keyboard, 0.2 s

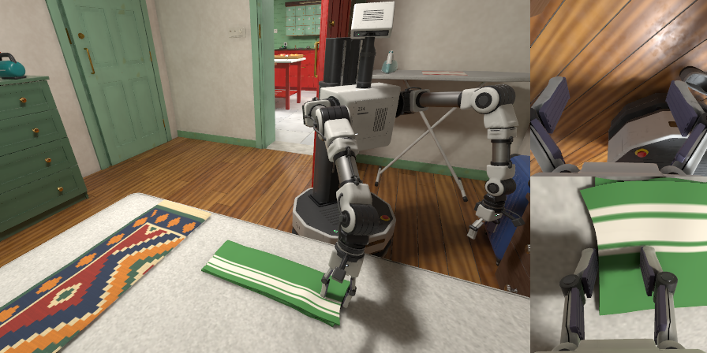R 162 586 486, -20 97 -14, -88 -11 46, 44. L 836 715 866, 0 100 0, -94 0 -33, 96. Camera 1122, -1 45 89, 100 3 0

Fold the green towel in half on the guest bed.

R> a4 r1 w2 x9 L> a1 s1
